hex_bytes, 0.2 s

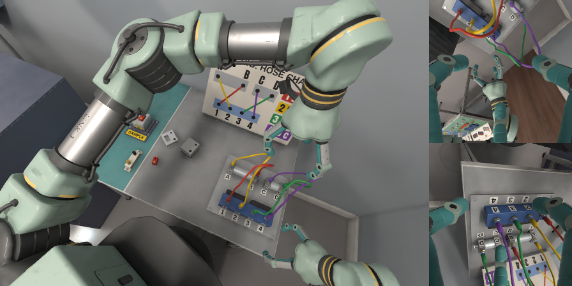R 251 618 -7, -26 93 26, -66 -37 65, 88, tips 0 -52 146, 45 26 147, -45 26 147. L 211 366 176, 18 97 -19, 67 2 74, 88, tips 0 52 146, 45 -26 146, -45 -26 147. Base. Camera 765, 8 88 47, 100 -9 0

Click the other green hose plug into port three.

7AC7497108008008005FF80080080080080080080080080090177B7337FE8A17FC60C800800800800800800800800800800800800
